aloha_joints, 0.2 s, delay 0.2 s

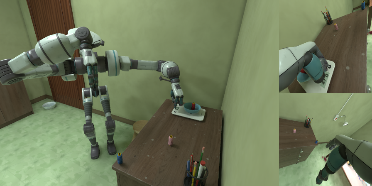R joints 137 29 -67 117 -106 108 -100, 643 15 327, 0 0 -100, 100 0 0, 119, tips 21 -14 152, 30 130 154, 6 130 155. L joints 9 80 33 114 72 -64 21, 638 557 62, 0 0 -100, -100 0 0, 0, tips 30 -54 100, 26 -59 153, 8 -54 93. Torso joints 280. Camera 1491 25 610, -87 26 -41, 29 96 -1
[0.163, 1.399, 0.581, 1.996, 1.254, -1.119, 0.365, 0.00, 0.030, -0.054, 0.100, 0.026, -0.059, 0.153, 0.008, -0.054, 0.093, 2.395, 0.510, -1.165, 2.042, -1.858, 1.891, -1.738, 1.00, 0.021, -0.014, 0.152, 0.030, 0.130, 0.154, 0.006, 0.130, 0.155, 0.280]

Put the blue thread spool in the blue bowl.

[0.170, 1.403, 0.590, 1.993, 1.266, -1.133, 0.361, 0.00, 0.030, -0.055, 0.100, 0.026, -0.061, 0.154, 0.008, -0.054, 0.093, 2.395, 0.510, -1.165, 2.042, -1.858, 1.891, -1.737, 1.00, 0.021, -0.014, 0.152, 0.030, 0.130, 0.154, 0.006, 0.130, 0.155, 0.280]
